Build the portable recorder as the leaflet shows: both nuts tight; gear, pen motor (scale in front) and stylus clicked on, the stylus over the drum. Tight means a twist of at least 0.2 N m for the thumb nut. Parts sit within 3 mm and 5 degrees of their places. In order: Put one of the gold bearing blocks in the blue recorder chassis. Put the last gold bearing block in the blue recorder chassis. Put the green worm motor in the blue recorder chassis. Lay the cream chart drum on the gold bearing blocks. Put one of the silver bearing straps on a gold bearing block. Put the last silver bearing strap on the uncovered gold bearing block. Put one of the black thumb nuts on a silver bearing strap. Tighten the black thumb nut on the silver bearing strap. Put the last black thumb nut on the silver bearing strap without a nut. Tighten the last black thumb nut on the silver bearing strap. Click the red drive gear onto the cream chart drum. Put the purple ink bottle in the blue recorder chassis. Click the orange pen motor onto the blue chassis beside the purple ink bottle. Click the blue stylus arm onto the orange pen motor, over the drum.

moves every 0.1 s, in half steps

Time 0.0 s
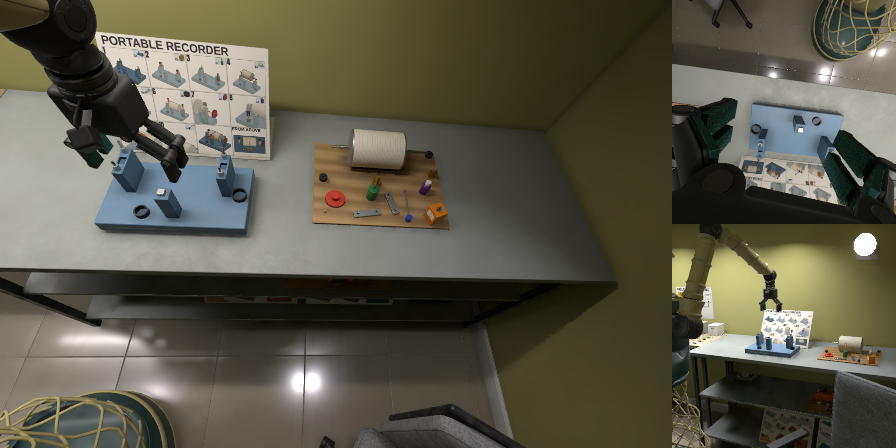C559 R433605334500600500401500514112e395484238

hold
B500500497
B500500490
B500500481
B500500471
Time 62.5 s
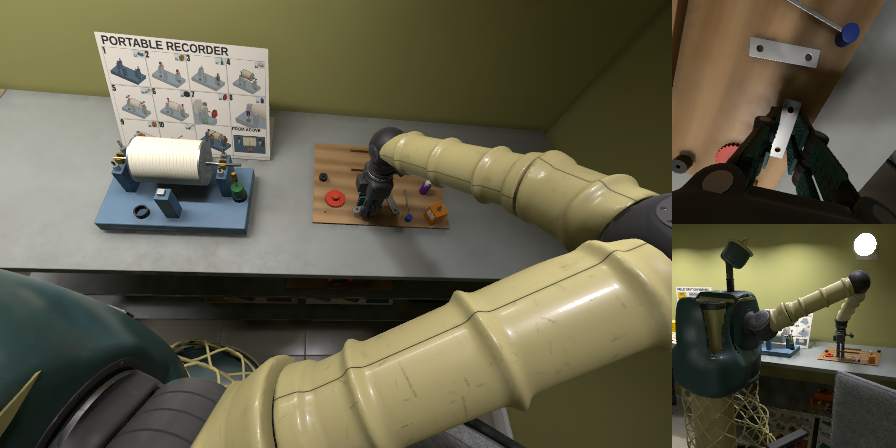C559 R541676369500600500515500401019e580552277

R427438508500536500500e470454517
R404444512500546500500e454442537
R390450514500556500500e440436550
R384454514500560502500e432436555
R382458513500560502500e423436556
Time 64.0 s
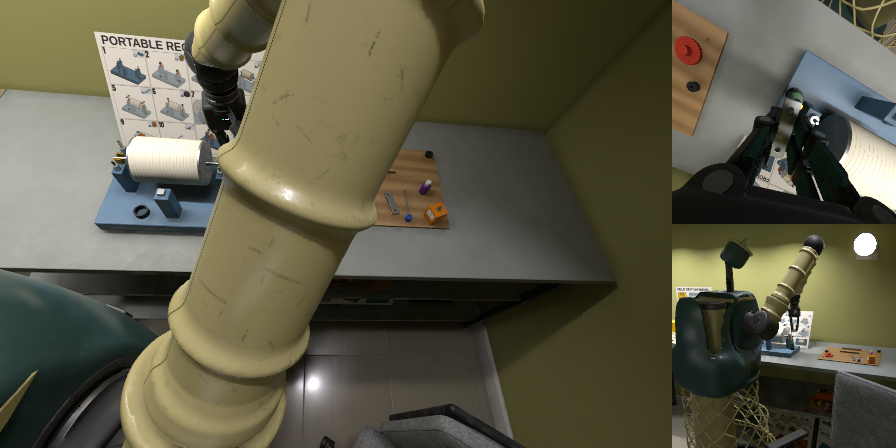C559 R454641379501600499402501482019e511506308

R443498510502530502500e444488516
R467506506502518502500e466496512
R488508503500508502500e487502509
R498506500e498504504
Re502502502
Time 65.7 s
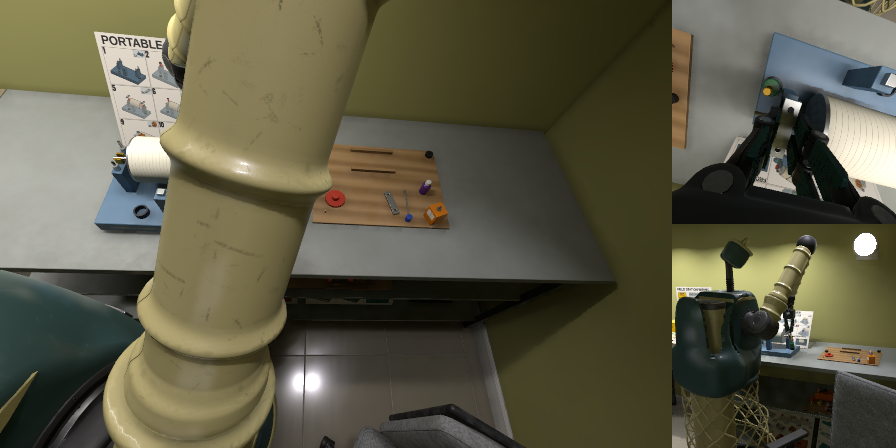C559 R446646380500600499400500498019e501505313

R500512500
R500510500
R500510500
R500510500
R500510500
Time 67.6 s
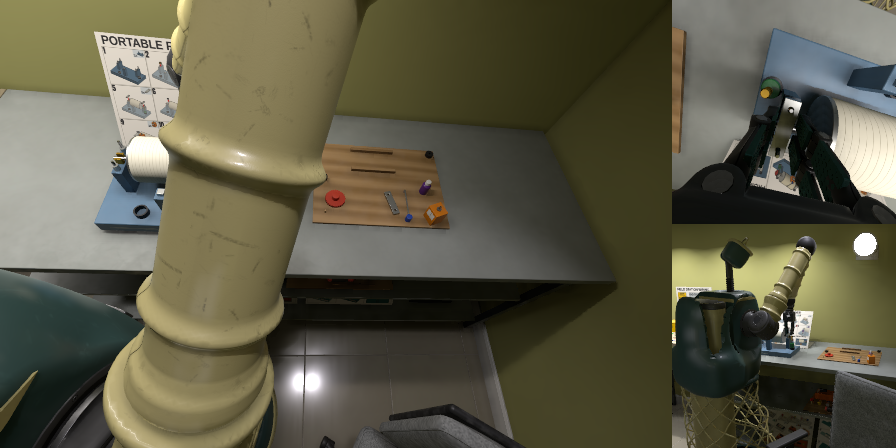C559 R446650380500600499400500498026e500507315

R500484500
R502460500
R512440501
R532438499500498498500
R560456503500496500500e556494462
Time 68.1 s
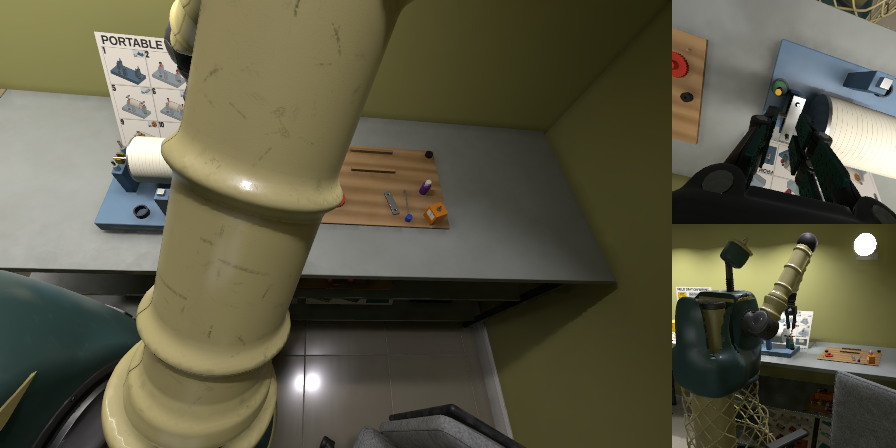C559 R451638380500600500400500497026e504503308

R590490508500494500500e575512474
R612520510500492500500e580524485
R618538509500492500500e577530490
R620544507500492498500e575534492
R620546507500492498500e572538490
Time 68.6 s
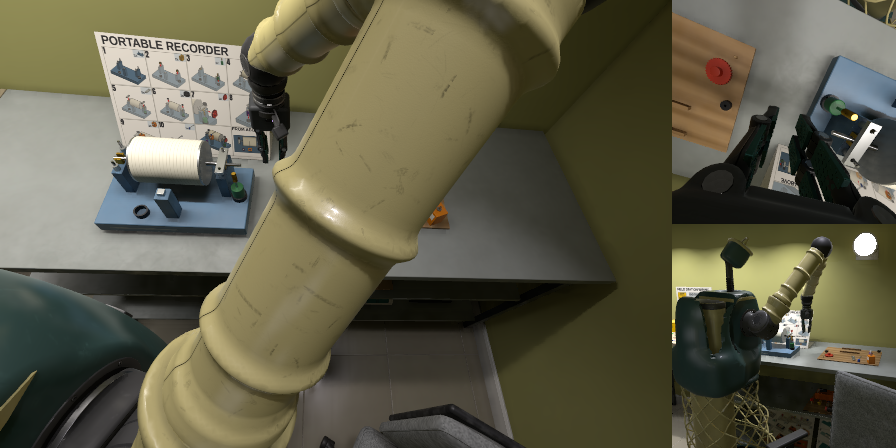C559 R481645382500600500401500490026e526509303

R620546509500492498500e570540489
R622546507500492498500
R620542507500492498500
R622544507500492498500e570546483
R624544507500492498500
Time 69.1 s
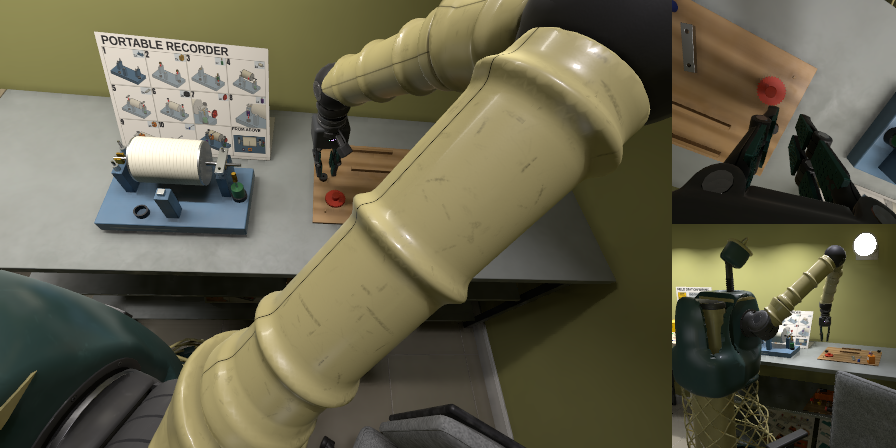C559 R514657384500600499402500482026e546521299

R624546507500492500500
R620544509500492498500e560550482
R620544509502492498500
R614544508502492498500
R608540508500492498500
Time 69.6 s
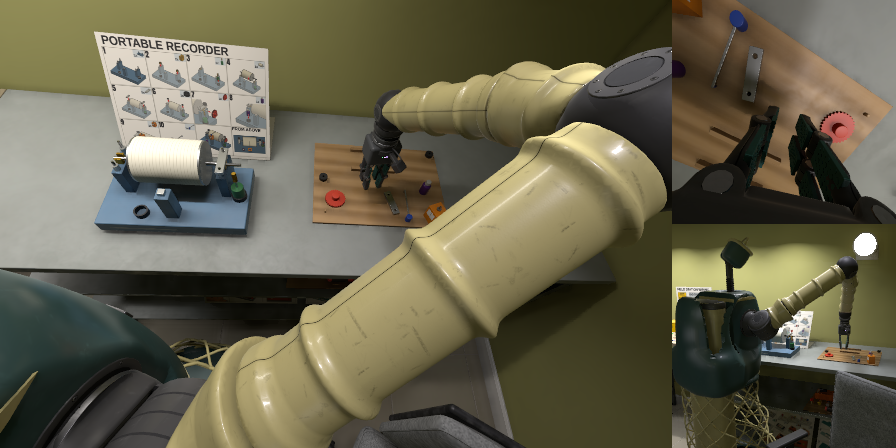C559 R547669387499600500403499475026e562536294

R589534510500494498500e535544492
R562526507500496498500e527534493
R538516502
R518508502502498498500
R504504502
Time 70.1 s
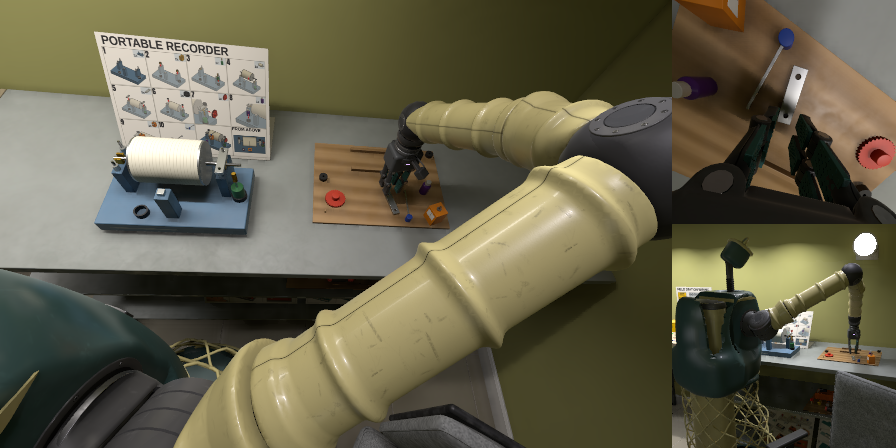C559 R560675388500600500404500472026e569544293

hold
hold
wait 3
R501500494500500500507
R504504486
R507512473
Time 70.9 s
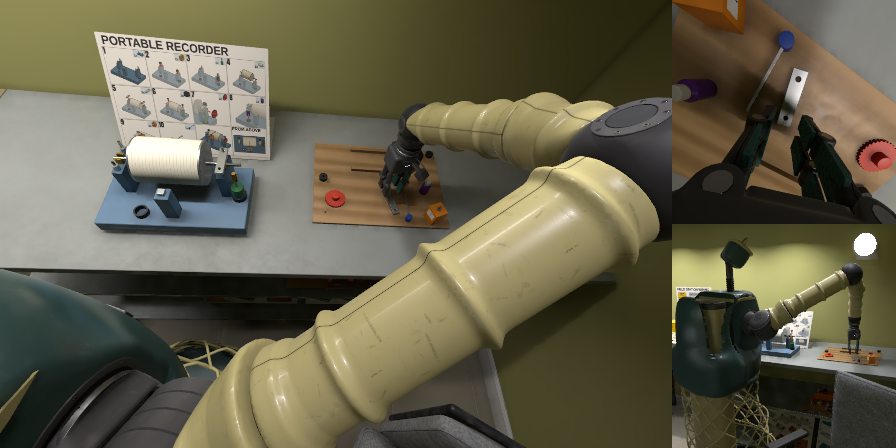C559 R560675386500600500404500472033e569544292

R508520461
R508524461
R507524471
R505516487
R500510496
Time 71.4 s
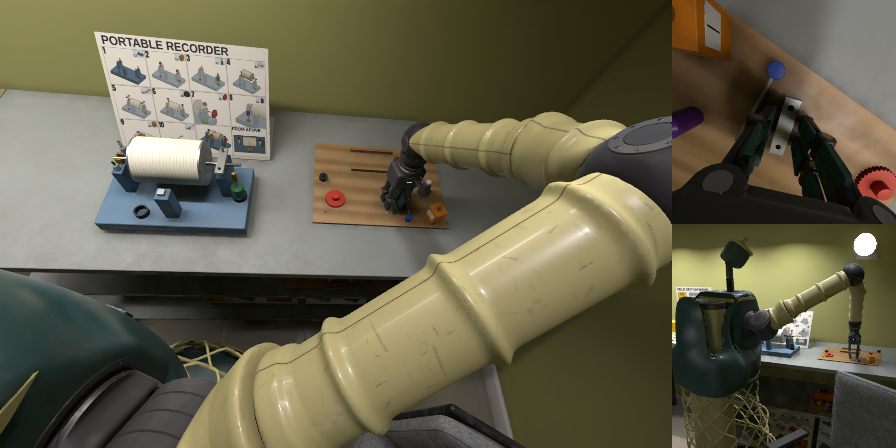C559 R562681379500600500404500472033e572544288

hold
hold
hold
R498500500498500500468
hold
R500498500500500500500
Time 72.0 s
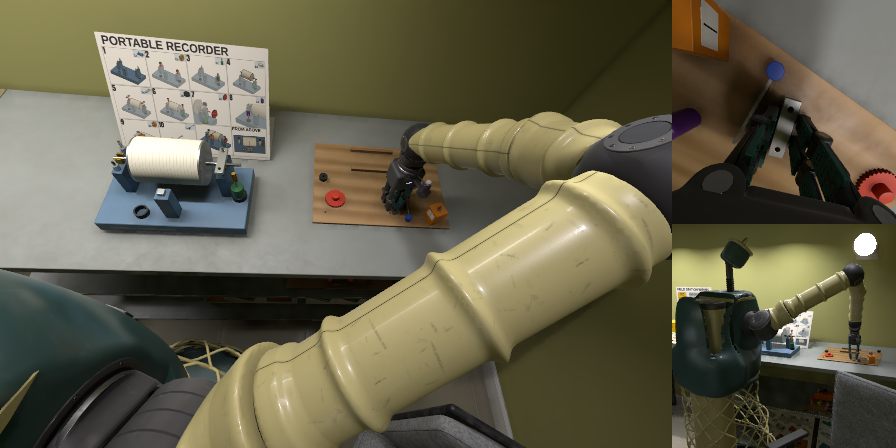C559 R562682379500600499404500472020e571545289

hold
hold
R498500500
hold
hold
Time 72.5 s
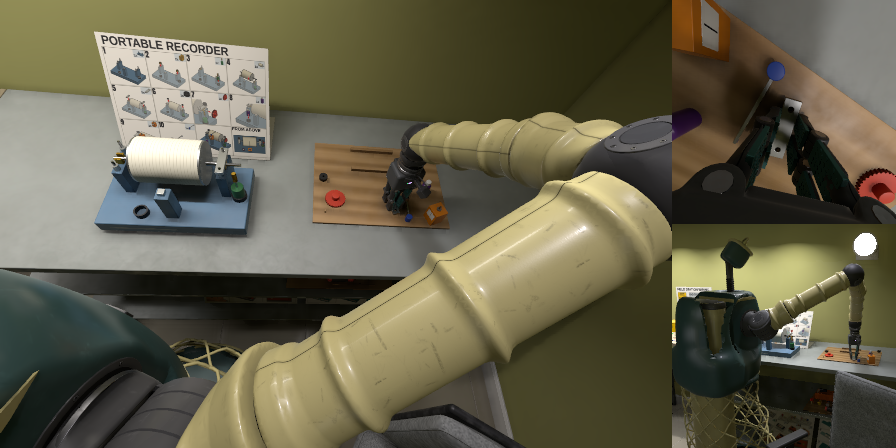C559 R562682379500600500404500472019e571545289

hold
R498494500
R498486500e503498490
R492466499e500488484
R482446500e492472479
R460426500500502500500e482456480
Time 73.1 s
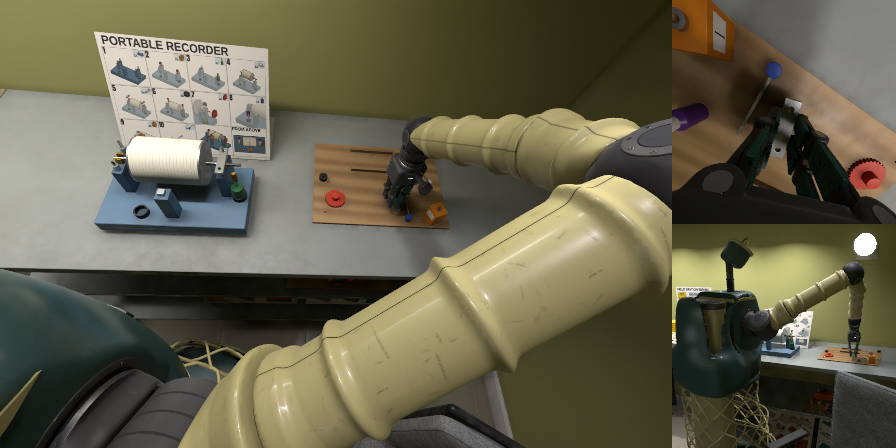C559 R561675378500600500404500472019e571541286

R439416501e474448483
R413418503498504500500e462444494
R395432503498506500500e455446507
R383450501e448448518
R377464501500504502500e445452526
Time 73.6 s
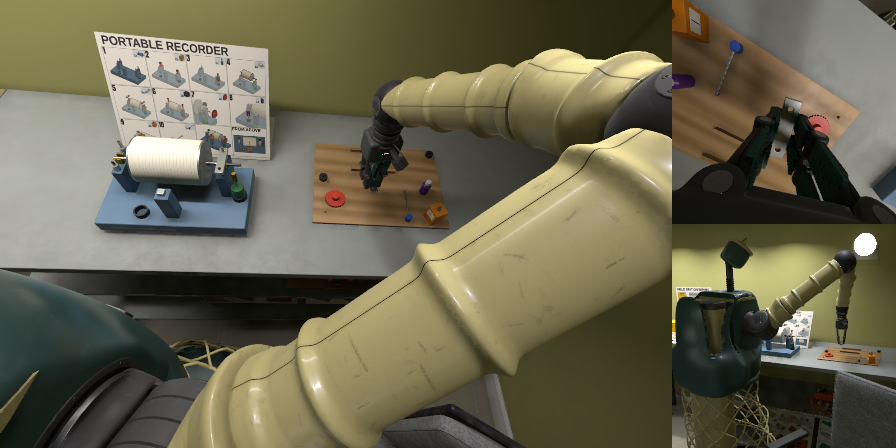C559 R537656379501600500403501475019e560527285

R373470500500506502500e442458532
R373470500500506502500e438460534
R371472500500506500500e436462533
R371474500500506502500
R371474500500506502500
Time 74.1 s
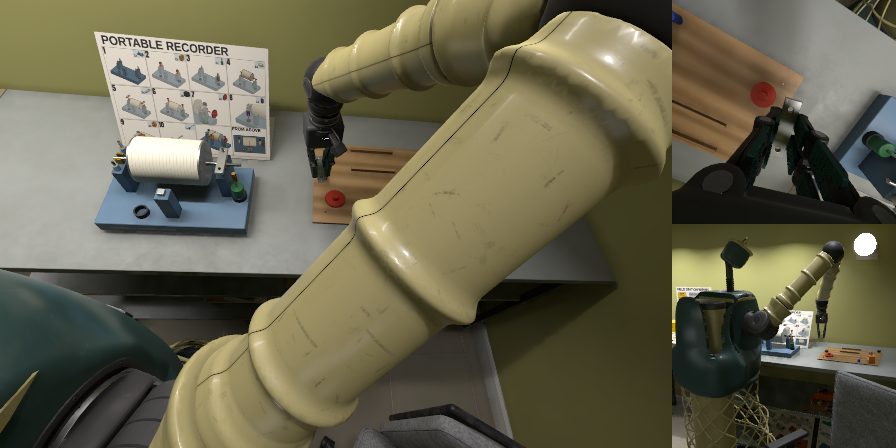C559 R503649378501600500402501481019e542515294

R373472500500504502500e426466532
R373470500500504502500e428470530
R375468503500506502500e427472528
R373470502500506502500e423474528
R373472502500506502500e423480526
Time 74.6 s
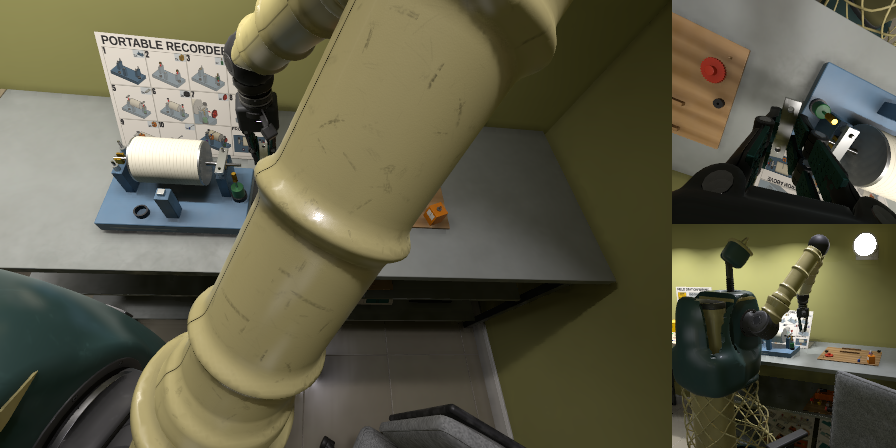C559 R469641378501600500401501485019e520506302

R373472502500506502500e421482526
R375472505500504502500e421484526
R373472502500504502500e419486523
R373474500500506502500e417488519
R373472500502506502500e416490515
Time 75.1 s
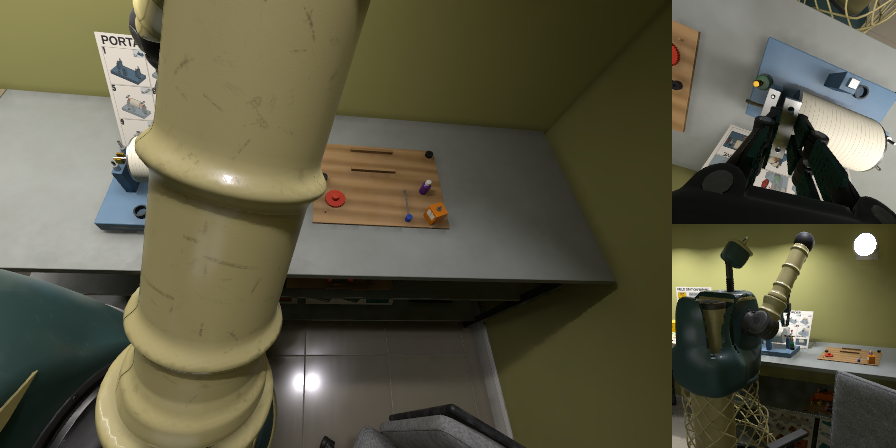C559 R435634379501600499400501490019e497501308

R373470500500506502500e418492515
R373474502500506502500e416496517
R375482503500506502500e415502519
R379498503500504500500e413510523
R387518502502504500500e413518527
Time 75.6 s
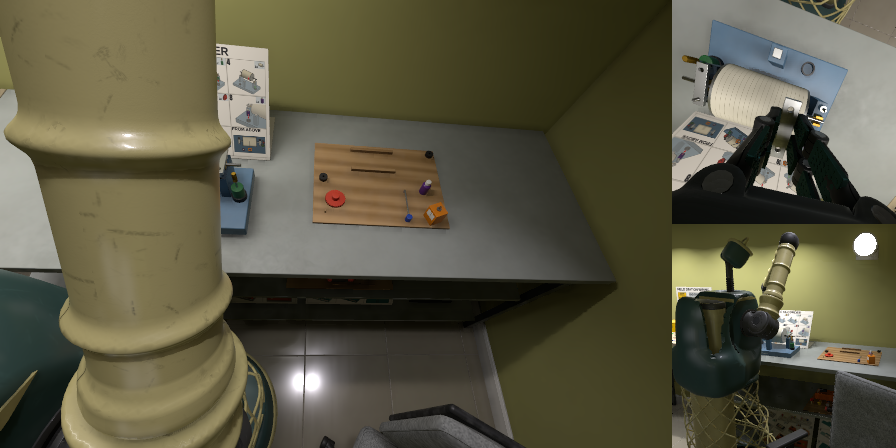C559 R402628379501600499400501496019e473500313

R409542502502504502500e424524532
R433558503
R462556502500502502500
R484544500
R496526500
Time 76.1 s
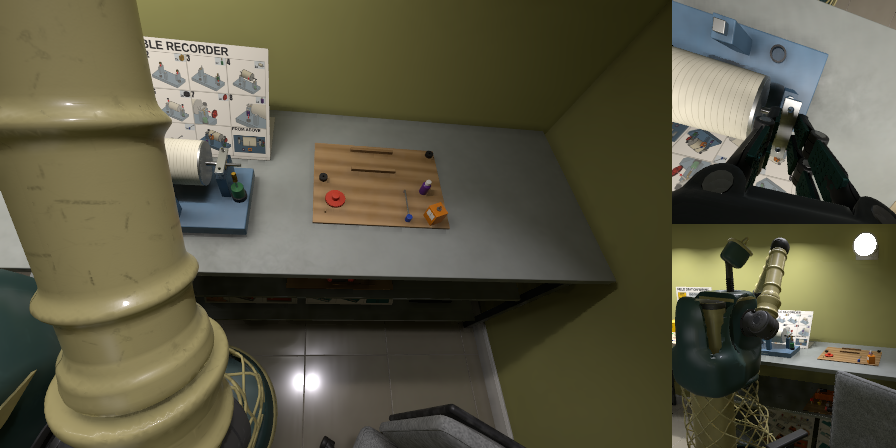C559 R386641379501600499400501498019e457507320

R500512500
hold
hold
hold
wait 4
R500502500
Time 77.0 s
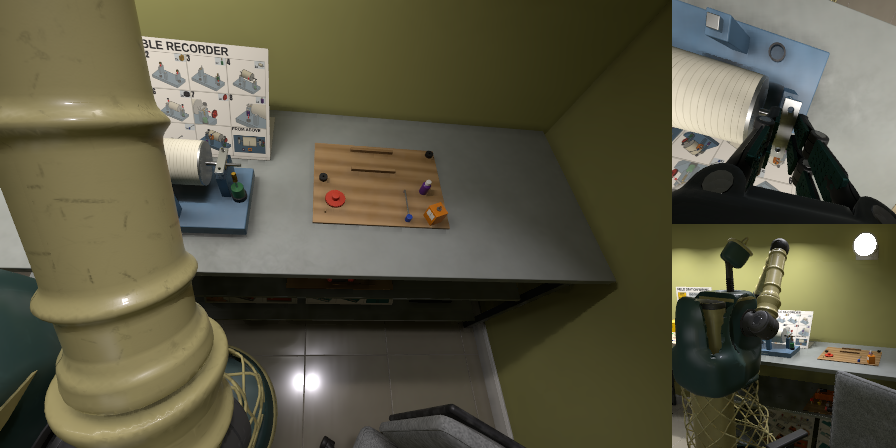C559 R386643379500600500400500498019e457507321

R498506500
R498508500
R500510500
R500512498
R500512498
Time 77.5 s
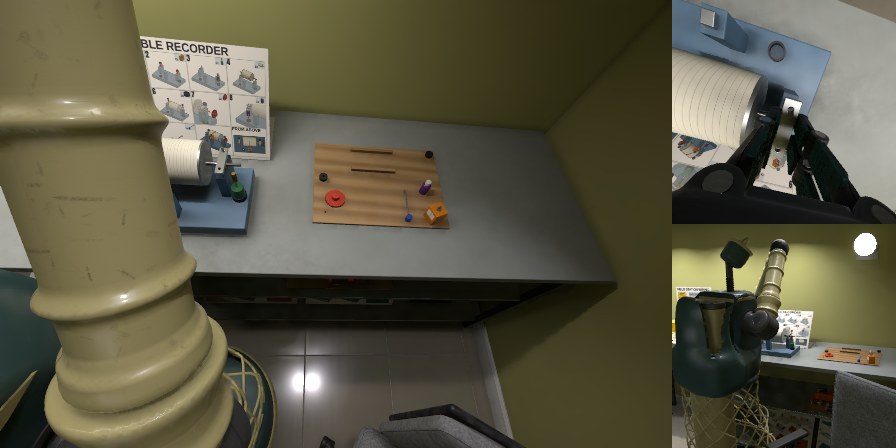C559 R386645379500600500400500498019e456508321

R500510500
R500510500
R500510500
R500510500
R500510500
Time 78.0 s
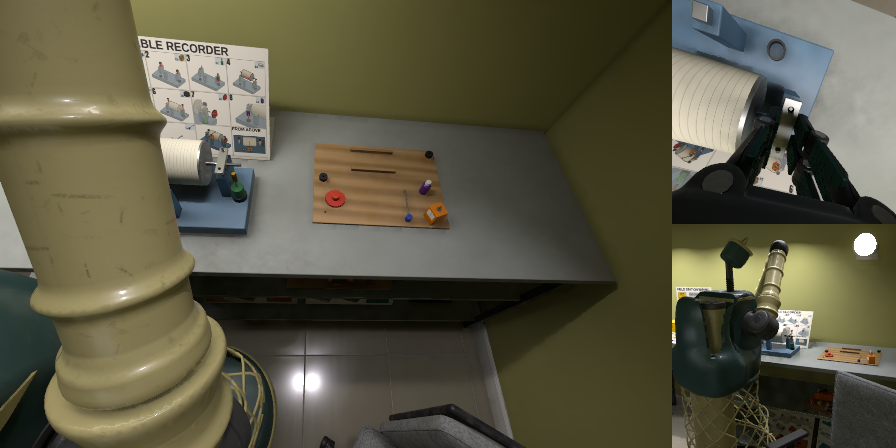C559 R386648379500600499400500498019e454509323

R500510500
R498510500
R498508500
R500504500
hold
hold
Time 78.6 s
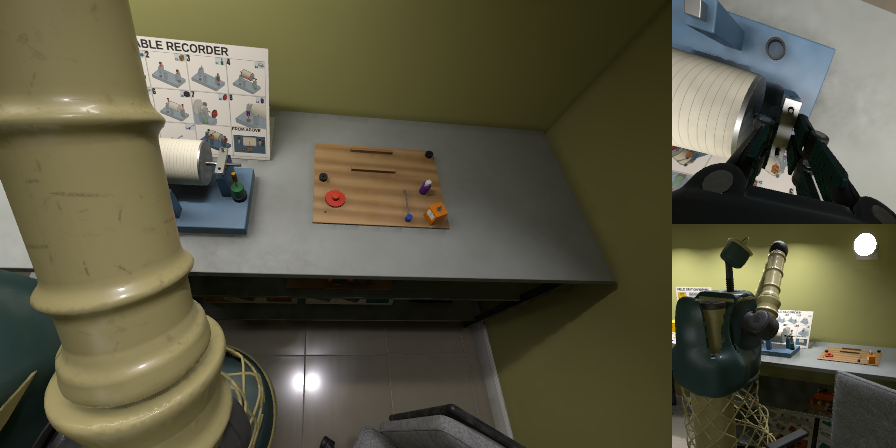C559 R386650379500600499400500498019e454510323

R500502500502500500514
R500502500502500500506
hold
hold
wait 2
R500498498
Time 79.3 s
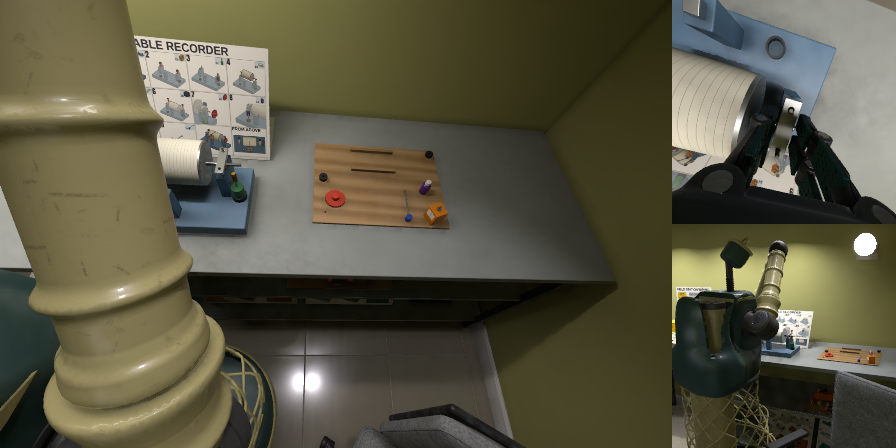C559 R386651379500600500400500498026e453510323

R500494500
R500478500
R500454500e524484486
R508428501
R522408504
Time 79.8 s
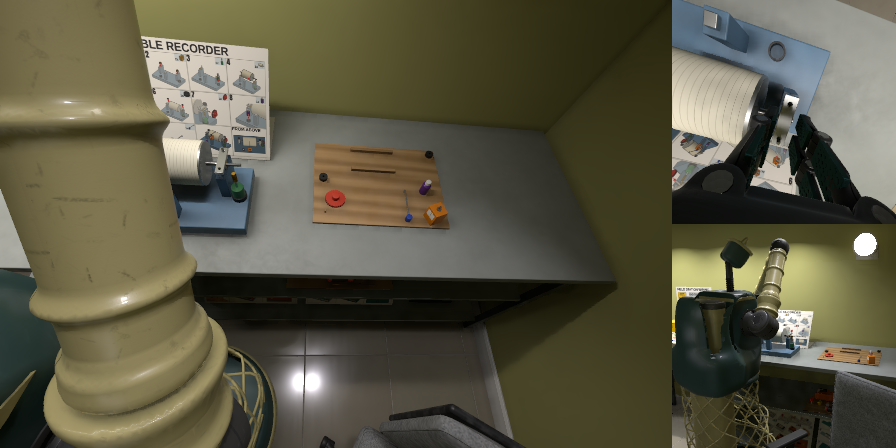C559 R387641379500600500400500498026e458506320

R543410511
R569434518
R594466526e582492489
R611498532e587504499
R621518533e582512505
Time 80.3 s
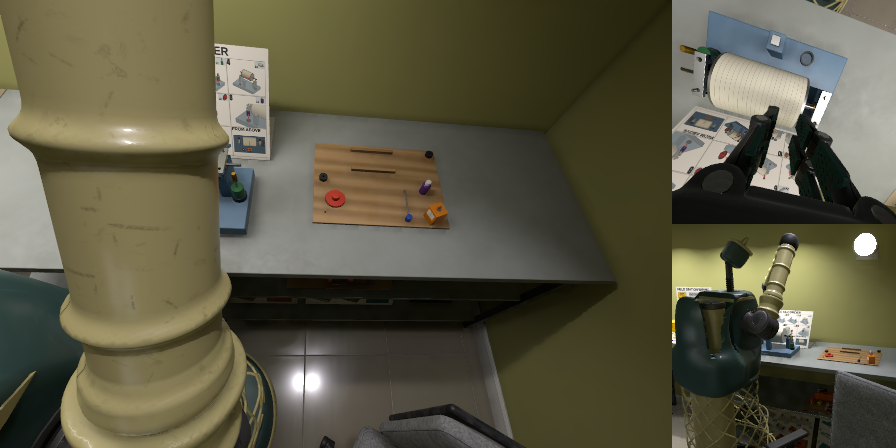C559 R407627384500600500400500498026e477501314

R621526531
R621528531
R621530531
R621528531e576522504
R622528529e578526502
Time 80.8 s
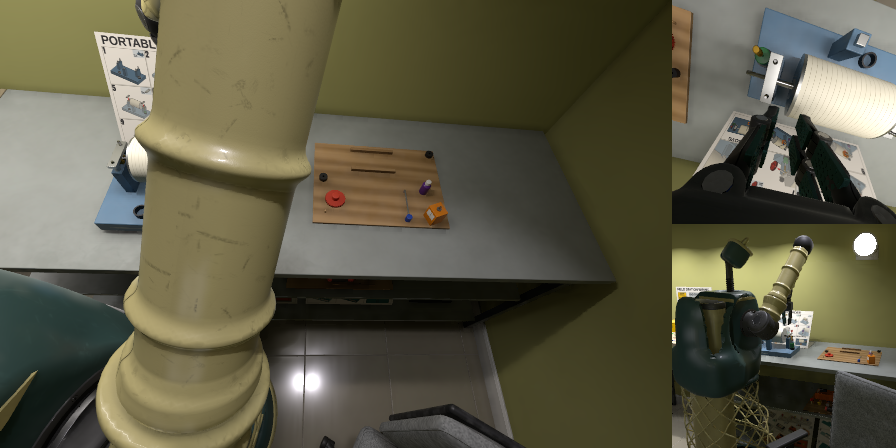C559 R440635393499600500400499498026e498506315

R620528529e572526500
R617528531
R619528531
R621528531
R623530532e568536501
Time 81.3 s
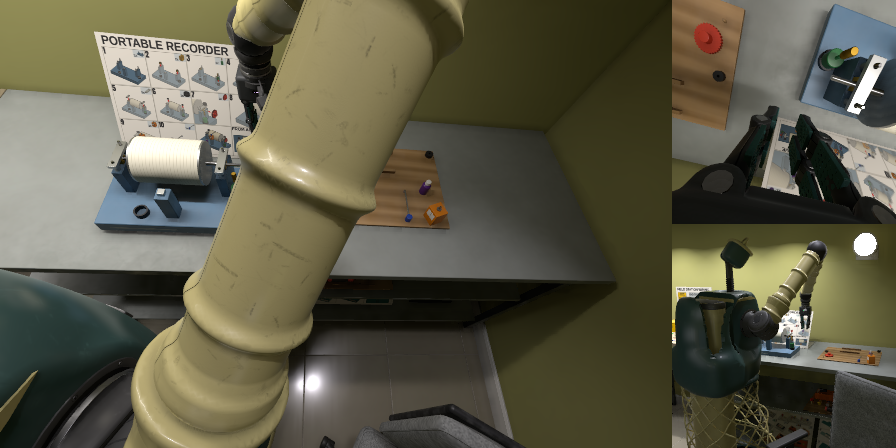C559 R473642401499600500400499498026e518514315

R623530533e570542502
R621530533e564542499
R621530531e559542498
R619528531e554542500
R619526533e552544502
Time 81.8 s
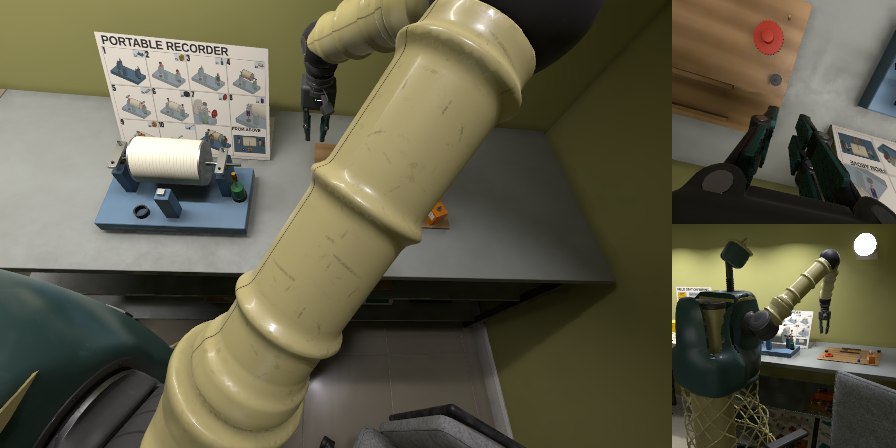C559 R506651410499600500400499498026e536526315

R621528533e550546501
R623528532e548550501
R621528531e546552503
R619528533e542554507
R617526533e537554508
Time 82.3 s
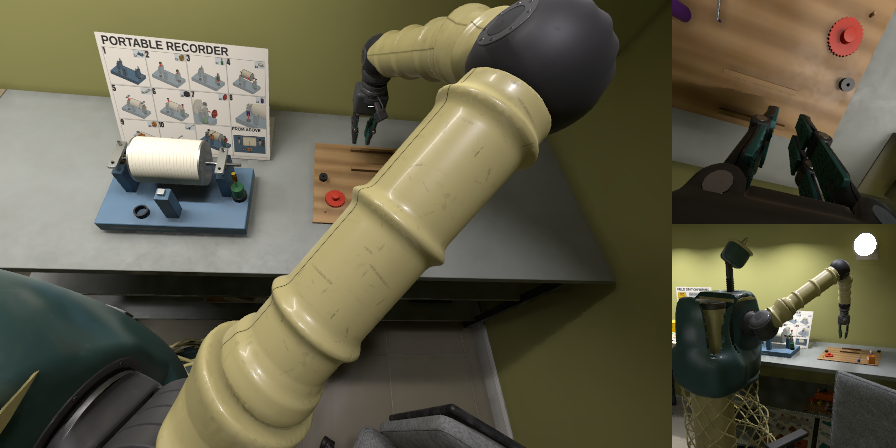C559 R539658419499600500400499498026e549540315

R617524531e533556510
R619524531e531558511
R621526531e527562515
R619528531e524568519
R615528531e519574524
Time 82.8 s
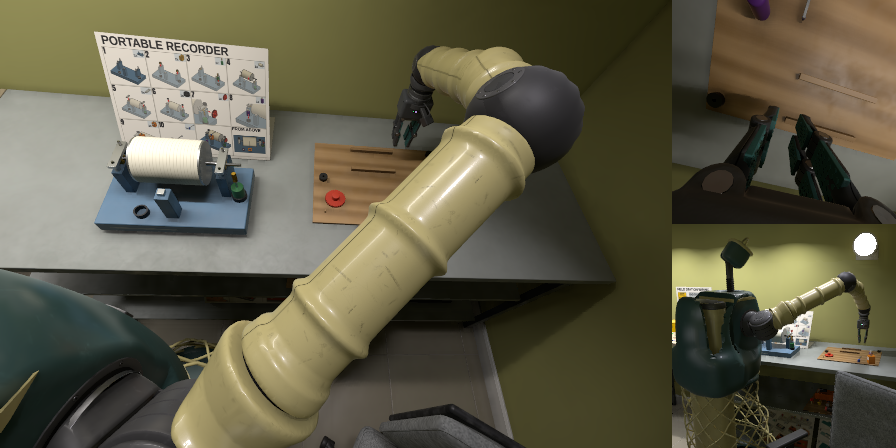C559 R572666427499600500400499498026e558558319

R609526530
R599524529
R580520525
R554514518
R529508511
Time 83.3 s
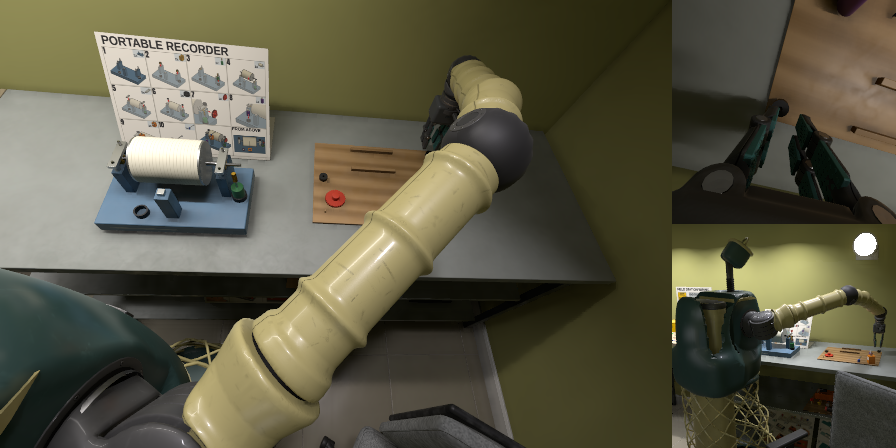C559 R597672433499600500400499498026e559575326

R509504507
R502500504
hold
R498498502
hold
hold
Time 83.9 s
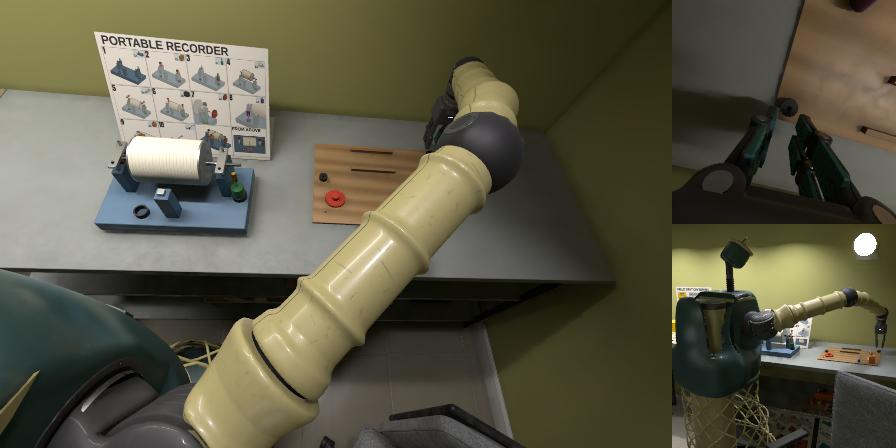C559 R598673434500600500400500498026e559577327

hold
R498502496500500500518
R499508490
R498516482
R497522475
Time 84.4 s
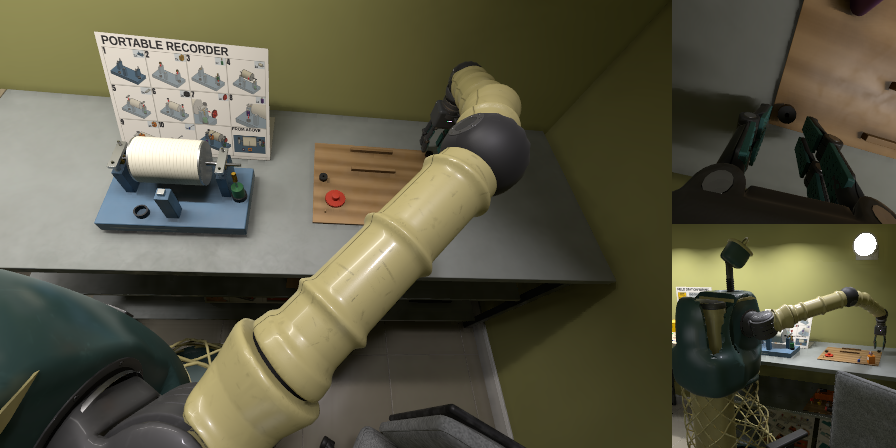C559 R598676431500600500400500498044e560577325

R498524478
R500524484
R499518492
R498508498
R498500500
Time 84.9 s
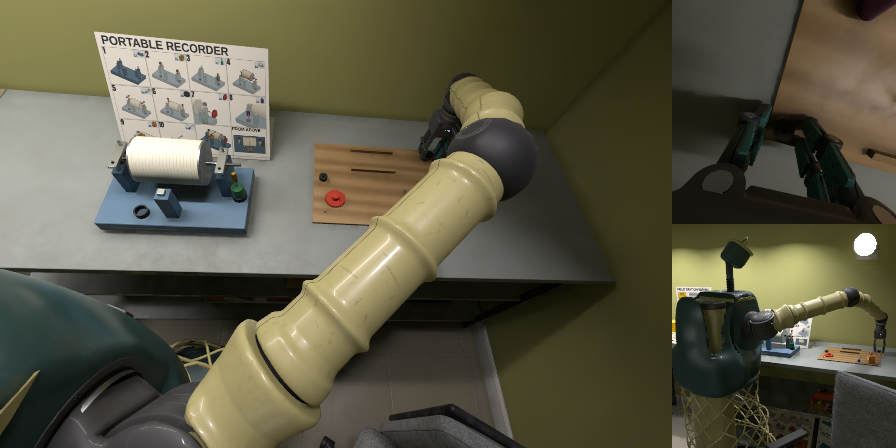C559 R598681429500600500400500498044e562577323

hold
hold
R498498500500500500460
R498498500500500500460
R498498500500500500460
R498498500500500500468
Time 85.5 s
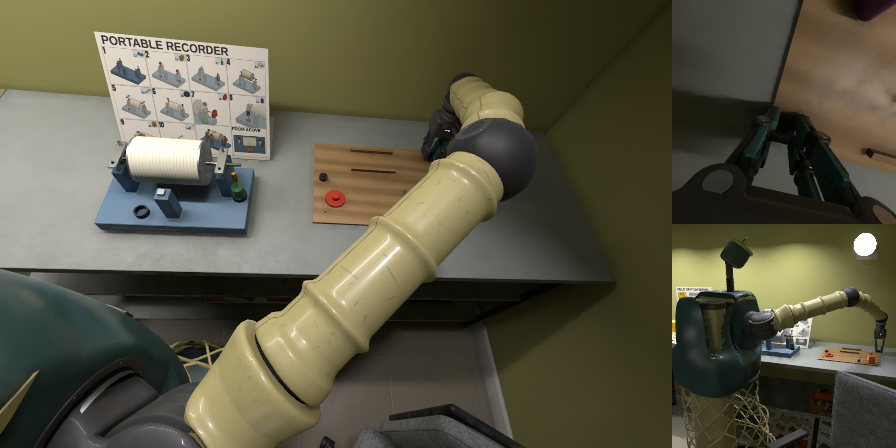C559 R598681429500600500400500498023e562577323

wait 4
R498496500
R496488500
R488470497500496500500
R477452493500488500500e504464482
R453436489498476500500e505450472
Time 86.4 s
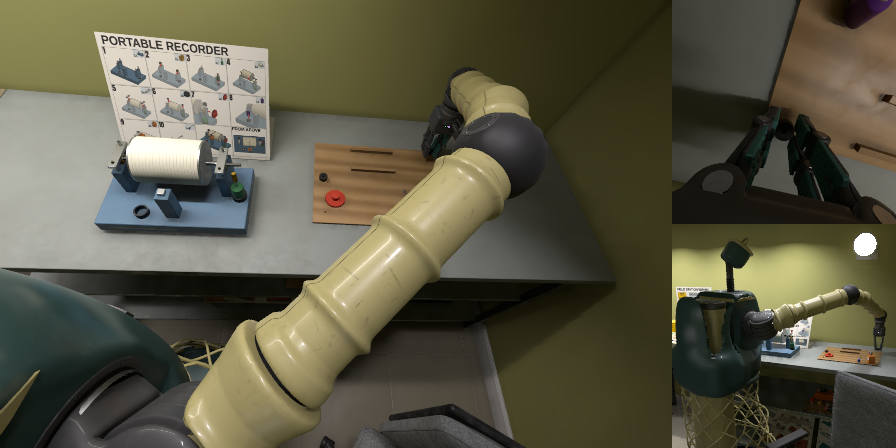C559 R596675428500600500400500494023e562572321

R429428484498464500500
R405436482500454500500
R390450478500446500500
R382462477498442500500e497450472
R380470477498440502500
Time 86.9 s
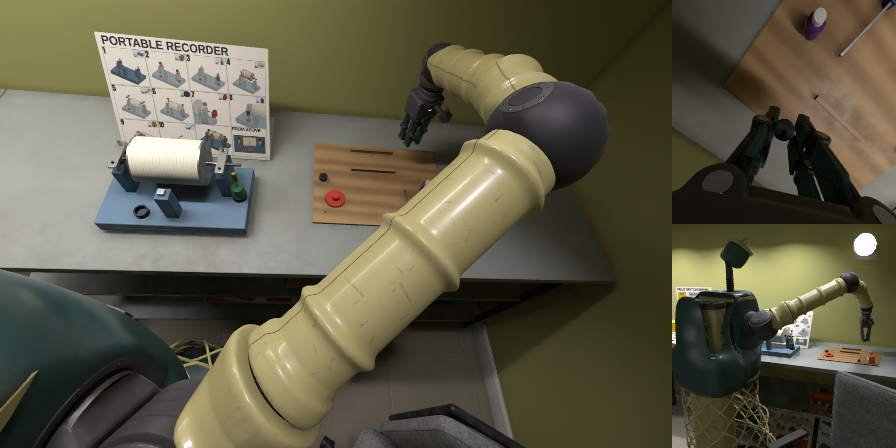C559 R571660423501600501412501453023e562555312

R378474477498438502500
R378476477498438502500
R374474478498438502500e489472491
R374472478500440502500e489478495
R376474476500440502500e486478498
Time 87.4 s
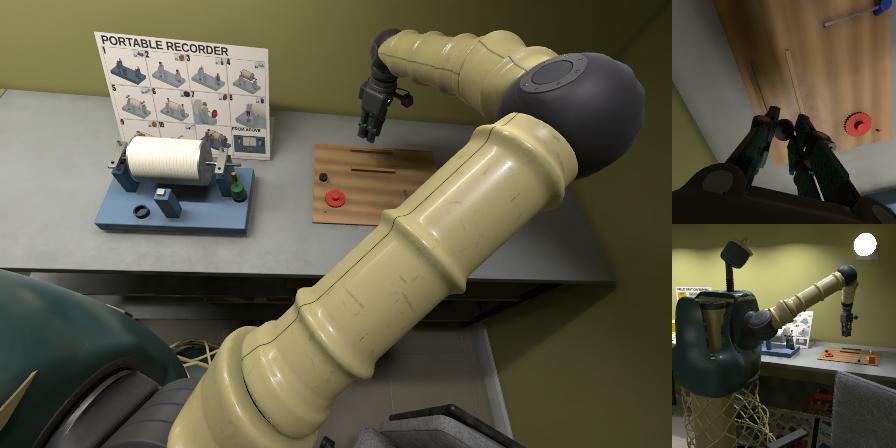C559 R538653417501600500452500412023e559546309

R376474476500438500500e483480504
R376474476498438500500e481482508
R376476476498438502500e479486512
R376476476498440502500e476486516
R378476475500440502500e474486517
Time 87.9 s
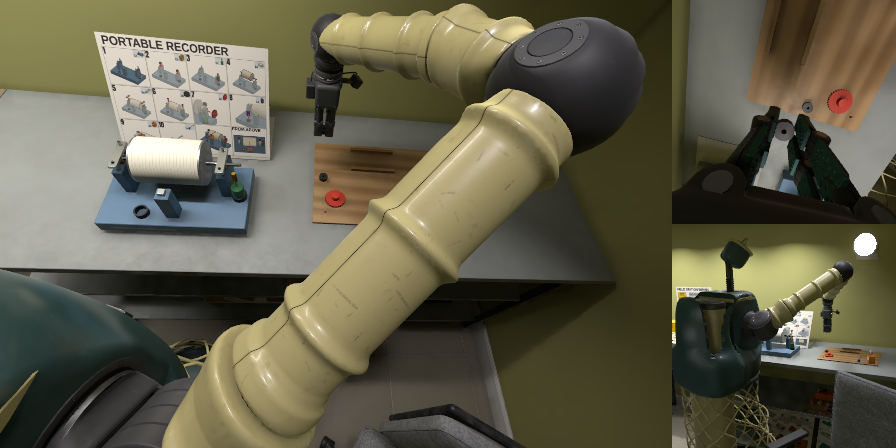C559 R505646410501600500507500400023e553540311

R378474475500440502500e472488519
R376474474500438502500e469490523
R376474476498438502500e465490528
R378474477498440502500e462492532
R378476477500440500500e458496534
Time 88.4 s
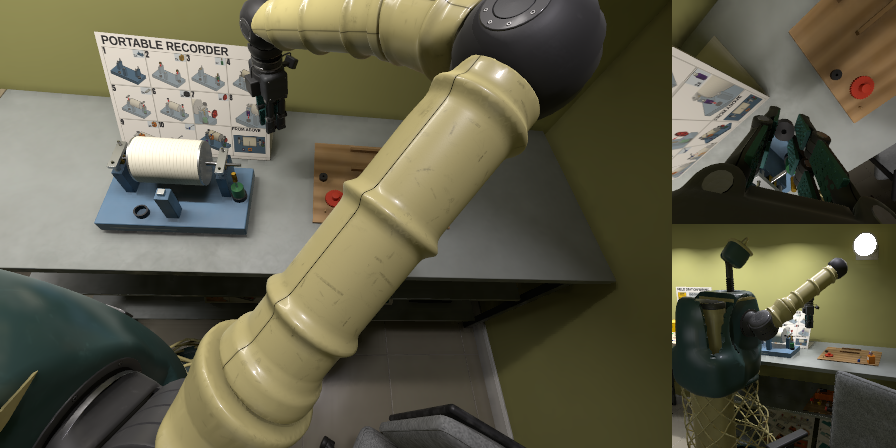C559 R472639403501600500560500420023e544536318

R380476479500440500500e456498535
R380476479500440502500e452498537
R378474479500440502500e450498539
R378474475500440502500e446500538
R380474473500440502500e444502538
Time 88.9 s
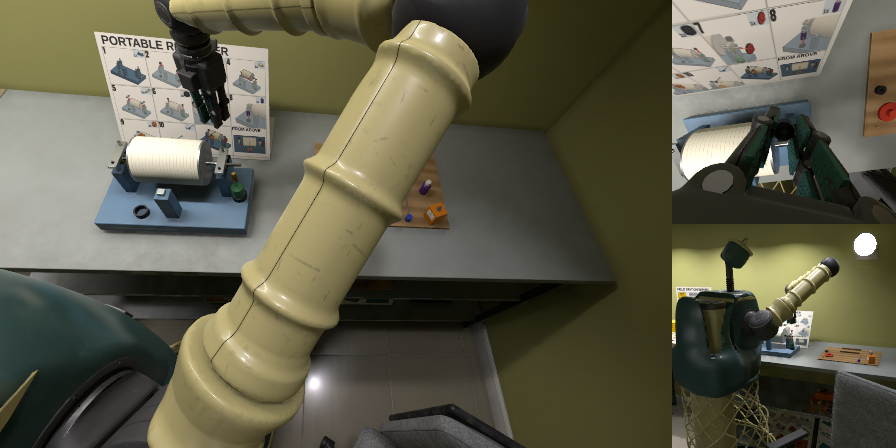C559 R440632397501600501594500465023e530535328

R380476475498438502500e437504541
R380476475498438500500e433506543
R378480477500440500500e429510543
R378486477500442502500e427514542
R384504475500444502500e425520544
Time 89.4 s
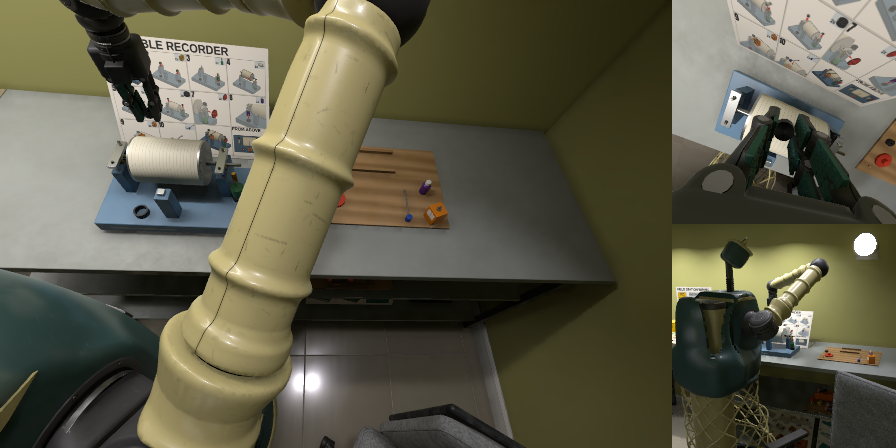C559 R407627390501600500598499522023e510537339

R394522478500448502500e429528543
R415546483500458502500e439534540
R441558488502470502500e454538535
R467554492502482502500
R486544496
